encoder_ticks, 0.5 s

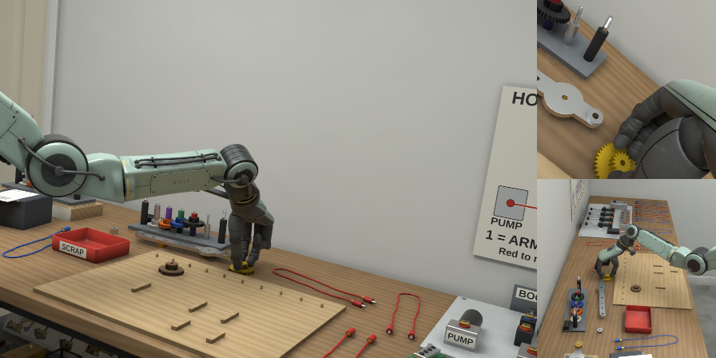R joints 35 46 53 25 -71 -44, 740 -348 27, 0 0 -100, 99 12 0, 25, tips 19 34 149, 31 78 150, 8 78 150, -13 49 80. Torso joints 641. Base. Camera -389 -1023 439, 86 48 -17, 50 -86 12
2450,2571,2651,2336,1235,1542,25,19,34,149,31,78,150,8,78,150,-13,49,80,641,0,0,2048

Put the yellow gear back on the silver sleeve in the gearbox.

2450,2571,2649,2336,1235,1542,17,19,38,149,31,79,150,8,69,150,-13,48,79,641,0,0,2048
